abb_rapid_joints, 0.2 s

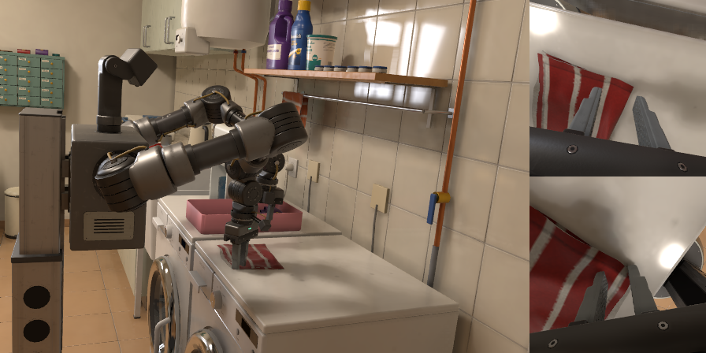R joints 115 12 -119 125 -58 8 68, 406 -109 865, -1 0 -100, -75 -66 1, 26. L joints 118 4 -120 90 -62 32 85, 528 68 925, -7 0 -100, 100 0 -7, 40. Torso joints 636. Base. Camera -46 -1429 1375, 35 92 -18, 94 -34 8
T_ROB_R: MoveAbsJ [115.4,12.1,-118.7,125.3,-57.5,8.3,68.1], vmax, fine, tool0;
T_ROB_R: g_MoveTo 26.5;
T_ROB_L: MoveAbsJ [117.8,4.2,-120.5,90.2,-62.2,31.9,85.5], vmax, fine, tool0;
T_ROB_L: g_MoveTo 39.7;
Set_torso [635.9];
Set_base [0.0,0.0,0.0];

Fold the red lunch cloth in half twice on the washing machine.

T_ROB_R: MoveAbsJ [115.4,12.3,-118.8,126.0,-57.5,7.5,68.5], vmax, fine, tool0;
T_ROB_R: g_MoveTo 23.4;
T_ROB_L: MoveAbsJ [117.8,4.2,-120.5,90.2,-62.2,31.9,85.4], vmax, fine, tool0;
